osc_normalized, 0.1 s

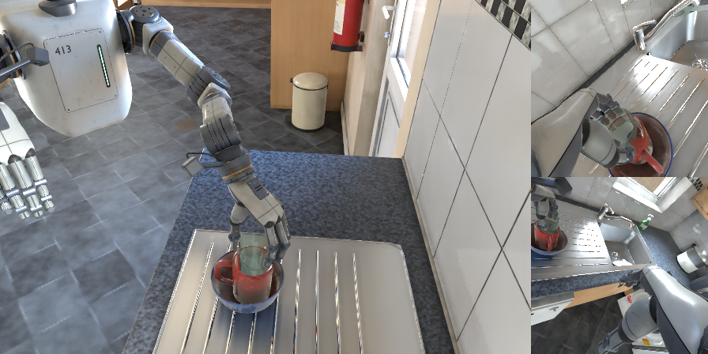R 460 -219 290, 0 0 -100, 100 0 0, 96, tips 15 -12 123, 21 106 124, 4 106 125, -13 107 122, -28 104 102. L 667 57 128, 9 -25 -97, -94 -34 0, 55, tips 15 -13 124, 21 -82 125, 4 -83 126, -12 -77 122, -28 -79 109. Camera 1098 -262 706, -62 50 -60, 63 77 0

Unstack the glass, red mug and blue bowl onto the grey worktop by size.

[0.000, 0.000, 0.000, 0.000, 0.000, 0.000, -1.00, 0.000, 0.000, 0.000, 0.000, 0.000, 0.000, 0.000, 0.000, 0.000, 0.000, 0.000, 0.000, 0.000, 0.000, 0.000, 0.000, 0.000, 0.023, 0.000, 0.000, 0.000, 0.18, 0.000, 0.000, 0.000, 0.000, 0.000, 0.000, 0.000, 0.000, 0.000, 0.000, 0.000, 0.000, 0.000, 0.000, 0.000]
